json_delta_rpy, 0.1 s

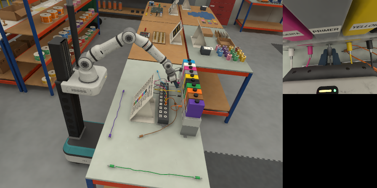R 804 66 138, 50 0 -87, 0 -100 0, 13. Base. Camera 599 -1275 1066, -5 78 -62, 99 12 7

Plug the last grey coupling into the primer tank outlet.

{"arm": {"position": {"x": 1.6, "y": 0.1, "z": 0.0}, "grip": 0.00}}
